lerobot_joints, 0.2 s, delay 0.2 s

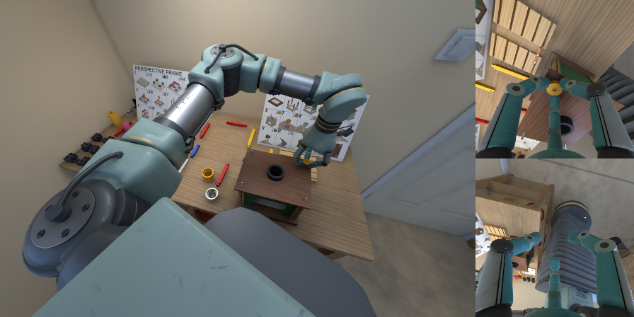R joints 4 123 -8 108 -68 89 -19, 336 -428 322, 0 29 -96, -100 0 0, 49, tips 0 -33 147, 28 16 147, -28 16 146. L joints 99 18 -99 94 -114 101 -60, 499 44 180, 0 0 -100, -24 -97 0, 20, tips 0 17 146, 16 -8 146, -17 -9 146. Torso joints 333. Base. Head 35 50. Camera 88 42 603, 52 37 -77, 57 -82 0
{"right_j1.pos": 3.9, "right_j2.pos": 123.3, "right_j3.pos": -7.8, "right_j4.pos": 108.5, "right_j5.pos": -67.8, "right_j6.pos": 88.6, "right_j7.pos": -18.7, "right_grip.pos": 35, "right_thumb_x.pos": 0.0, "right_thumb_y.pos": -32.6, "right_thumb_z.pos": 146.8, "right_index_x.pos": 28.3, "right_index_y.pos": 16.4, "right_index_z.pos": 146.6, "right_middle_x.pos": -28.3, "right_middle_y.pos": 16.2, "right_middle_z.pos": 146.3, "left_j1.pos": 98.6, "left_j2.pos": 18.5, "left_j3.pos": -98.6, "left_j4.pos": 94.1, "left_j5.pos": -113.7, "left_j6.pos": 100.7, "left_j7.pos": -60.0, "left_grip.pos": 14, "left_thumb_x.pos": 0.0, "left_thumb_y.pos": 17.3, "left_thumb_z.pos": 145.7, "left_index_x.pos": 15.8, "left_index_y.pos": -8.4, "left_index_z.pos": 146.2, "left_middle_x.pos": -16.5, "left_middle_y.pos": -9.2, "left_middle_z.pos": 145.5, "t1.pos": 332.8, "forward.pos": 0.0, "left.pos": 0.0, "turn_left.pos": 0.0, "pan.pos": 35.0, "tilt.pos": 50.1}

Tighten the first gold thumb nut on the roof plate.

{"right_j1.pos": 4.0, "right_j2.pos": 123.7, "right_j3.pos": -7.6, "right_j4.pos": 108.1, "right_j5.pos": -67.6, "right_j6.pos": 89.2, "right_j7.pos": -19.1, "right_grip.pos": 35, "right_thumb_x.pos": 0.0, "right_thumb_y.pos": -32.0, "right_thumb_z.pos": 146.8, "right_index_x.pos": 27.9, "right_index_y.pos": 16.1, "right_index_z.pos": 146.5, "right_middle_x.pos": -28.4, "right_middle_y.pos": 16.2, "right_middle_z.pos": 146.3, "left_j1.pos": 102.5, "left_j2.pos": 17.8, "left_j3.pos": -103.6, "left_j4.pos": 93.8, "left_j5.pos": -107.5, "left_j6.pos": 95.4, "left_j7.pos": -122.8, "left_grip.pos": 4, "left_thumb_x.pos": 0.0, "left_thumb_y.pos": 9.2, "left_thumb_z.pos": 141.9, "left_index_x.pos": 5.2, "left_index_y.pos": -1.0, "left_index_z.pos": 140.9, "left_middle_x.pos": -5.7, "left_middle_y.pos": -4.0, "left_middle_z.pos": 140.4, "t1.pos": 328.6, "forward.pos": 0.0, "left.pos": 0.0, "turn_left.pos": 0.0, "pan.pos": 35.0, "tilt.pos": 50.1}
